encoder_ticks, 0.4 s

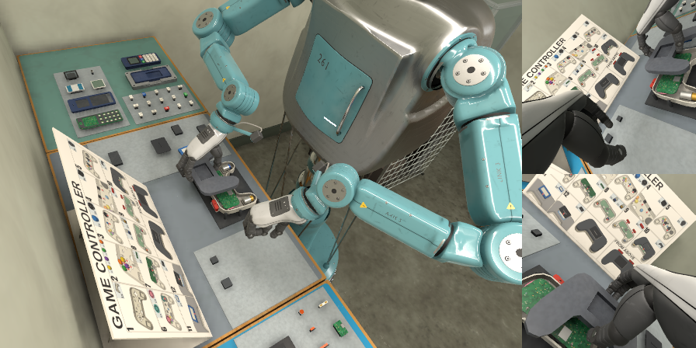R joints 52 26 -83 110 16 -84 82, 423 -58 61, -2 2 -100, 100 1 -2, 57, tips 15 9 125, 21 81 125, 4 82 125. L joints 41 59 -63 127 33 -61 45, 399 191 109, 0 0 -100, -91 42 0, 21, tips 15 -22 124, 15 -72 125, 7 -43 74. Torso joints 408. Base. Camera 687 462 756, -44 -49 -76, -84 52 15
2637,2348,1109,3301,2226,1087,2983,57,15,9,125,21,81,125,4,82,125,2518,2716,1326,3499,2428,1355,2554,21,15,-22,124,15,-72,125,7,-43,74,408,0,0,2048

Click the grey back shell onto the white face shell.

2613,2262,1085,3283,2193,1031,3021,43,16,22,124,21,73,125,4,75,125,2518,2716,1326,3498,2427,1356,2555,21,15,-22,124,15,-72,125,7,-43,74,409,0,0,2048
